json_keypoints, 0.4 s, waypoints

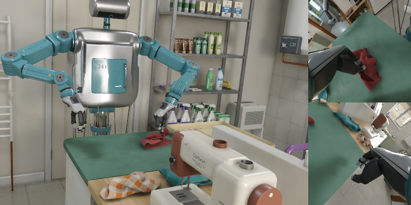R 464 -251 982, 0 0 -100, 96 29 0, 36, tips 15 21 124, 21 72 126, 4 72 126. L 413 192 932, -3 14 -99, -20 97 14, 0, tips 14 -45 123, 21 -44 123, 3 -52 126. Base. Camera 1821 -576 1417, -87 44 -21, 44 90 7
{"right": {"points": [464.4, -251.3, 1102.3, 437.9, -259.2, 982.3, 491.1, -243.3, 982.4], "thumb": [14.9, 21.5, 124.4], "index": [21.4, 71.7, 125.5], "middle": [3.9, 72.3, 125.5]}, "left": {"points": [417.1, 175.9, 1050.9, 411.4, 202.1, 933.5, 415.5, 182.7, 930.7], "thumb": [13.7, -45.1, 123.4], "index": [20.9, -43.6, 123.3], "middle": [3.4, -52.4, 126.5]}, "base": [0.0, 0.0, 0.000]}

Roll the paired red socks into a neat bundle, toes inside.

{"right": {"points": [464.5, -251.5, 1102.2, 438.0, -259.3, 982.2, 491.0, -243.4, 982.2], "thumb": [14.9, 21.1, 124.6], "index": [21.3, 72.3, 125.5], "middle": [3.8, 72.2, 125.0]}, "left": {"points": [425.7, 139.5, 1058.2, 417.3, 177.0, 944.1, 421.3, 158.0, 939.3], "thumb": [19.1, -75.1, 107.2], "index": [18.2, -27.3, 114.5], "middle": [5.1, -38.7, 119.0]}, "base": [-0.1, 0.2, 0.000]}
